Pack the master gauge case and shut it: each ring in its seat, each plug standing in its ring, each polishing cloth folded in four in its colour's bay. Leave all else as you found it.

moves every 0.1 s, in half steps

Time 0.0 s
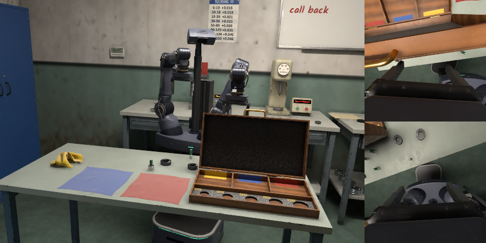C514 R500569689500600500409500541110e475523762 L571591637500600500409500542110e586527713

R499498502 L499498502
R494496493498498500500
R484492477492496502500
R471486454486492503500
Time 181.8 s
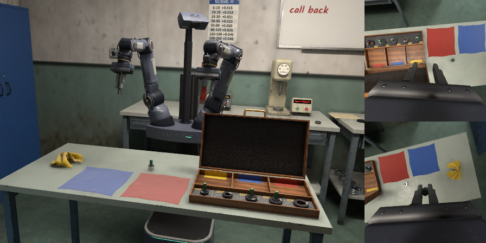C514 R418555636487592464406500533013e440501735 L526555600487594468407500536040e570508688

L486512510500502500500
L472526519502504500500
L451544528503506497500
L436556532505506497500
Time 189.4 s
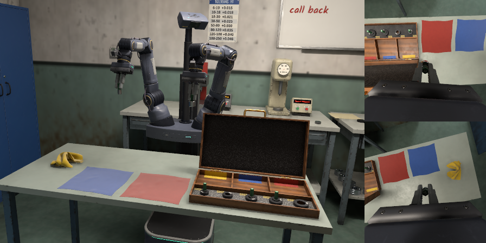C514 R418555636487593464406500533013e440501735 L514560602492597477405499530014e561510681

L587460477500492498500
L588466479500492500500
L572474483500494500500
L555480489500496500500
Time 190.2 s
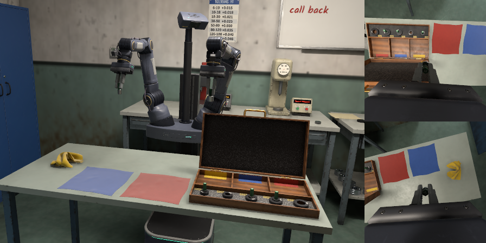C514 R418555636487593464406500533013e440501735 L533553598494597477403500525014e566510682

hold
hold
B501505500
B503514500
B506525500
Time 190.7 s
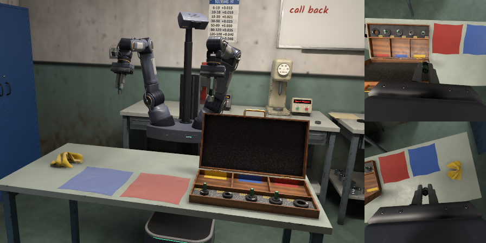C514 R419555636488592464406500533013e442501734 L534553597494597476403500525014e568510681

B508535500
B510544501
B512551501
B514559501
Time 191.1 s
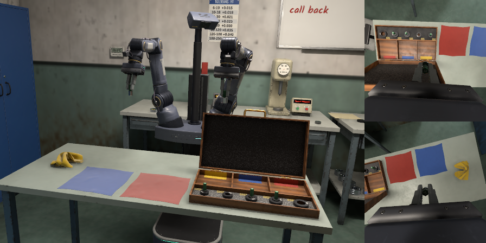C514 R436555628488592464405500533013e458501726 L551553590494597477403500525014e584510674

B515565500
B515568500
B516570501
B516569501
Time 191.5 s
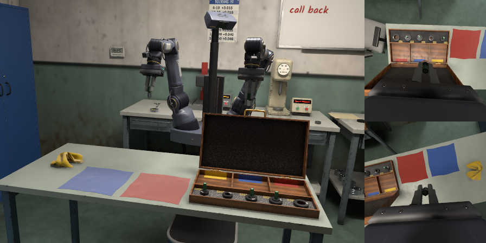C514 R462555616487593464405500533013e483501715 L577553578494597477403500525014e610510663

B516569501
B515565500
B514561501
B512555501
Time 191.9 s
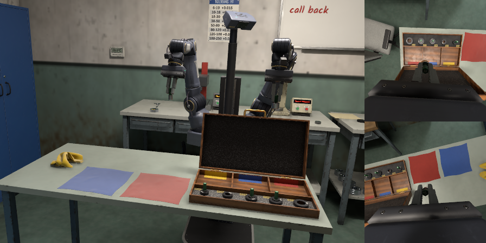C514 R488554605487593464405500532013e509501703 L603553566494597477403500525014e636510651

B511548501
B509538500
B507530500
B504520500
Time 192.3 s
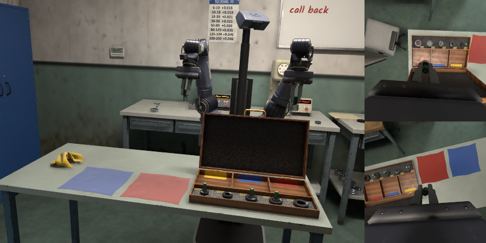C514 R504555597487593464405500532013e524501696 L619553559494597477403499525014e652510645

hold
hold
L495496505498498499500
L499498502
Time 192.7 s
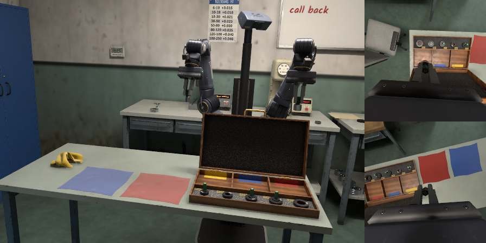C514 R505555597488592464405500532013e527501695 L620553559494597476403500524014e654510644

L504500501500500500500
hold
hold
hold
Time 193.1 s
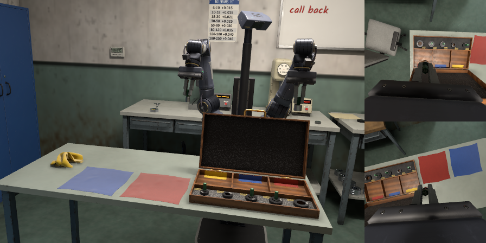C514 R506555597488593464405500532013e527501695 L621553559494597476403500524014e654510644

R514500489500494500500 L505506488500496500500
R530504468498490500500 L512520471500490500500
R549508445498484500500 L517550451500486500500
R560510430498478500500 L520570444498484500500
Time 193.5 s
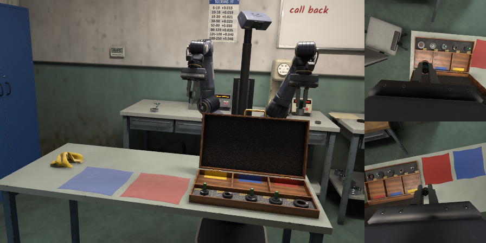C514 R511556591490592463403500526013e531501690 L622558553496597476402500519014e652512639

R566514423496474501500 L518576455
R562520424496474501500 L512566473500496500500
R560528430496474501500 L504566483
R553538438496476499500 L500572484
